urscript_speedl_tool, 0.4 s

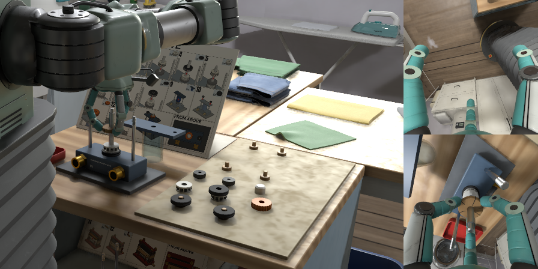R -178 448 1322, 0 100 0, -52 0 -86, 37, tips 0 -26 146, 23 13 146, -23 13 146. L -612 253 1231, 0 100 0, 99 0 -15, 142, tips 0 82 147, 71 -41 147, -71 -41 147. Base. Camera 1429, 2 33 95, 100 -7 0

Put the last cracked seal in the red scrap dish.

speedl(in_tool([-0.001, 0.000, -0.024, 0.00, 0.00, 0.00]), a=5) # right
rq_move(214) # right
set_thumb([0.000, 0.000, 0.000]) # right
set_index([0.000, 0.004, 0.001]) # right
set_middle([0.002, 0.003, 0.001]) # right
speedl(in_tool([0.000, 0.000, 0.000, 0.00, 0.00, 0.00]), a=5) # left
rq_move(0) # left
set_thumb([0.000, 0.000, 0.000]) # left
set_index([0.000, 0.000, 0.000]) # left
set_middle([0.000, 0.000, 0.000]) # left
set_base([0.000, 0.000, 0.000])
